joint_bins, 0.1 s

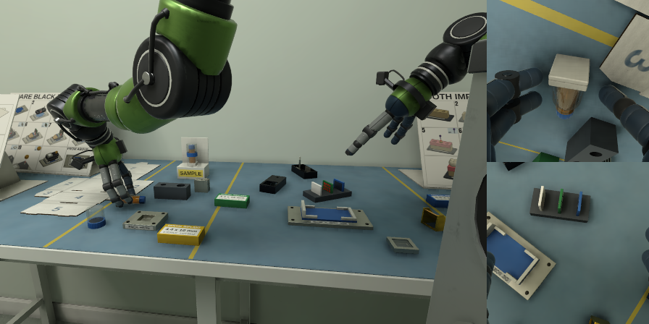R joints -22 -14 125 43 -91 67, 406 6 164, 50 30 -81, 63 -77 10, 126, tips 0 -75 146, 12 74 147, -12 74 147. L joints 59 17 71 36 -77 136, 395 580 23, -4 -33 -94, 97 21 -12, 49, tips 0 36 146, 12 -29 146, -12 -30 146. Torso joints 756. Camera -231 228 279, 96 10 -25, 10 -100 0

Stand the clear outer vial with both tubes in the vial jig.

128 128 128 128 128 128 255 128 128 128 128 128 128 128 128 128 125 120 139 123 137 125 99 128 126 128 128 128 128 128 128 128 128
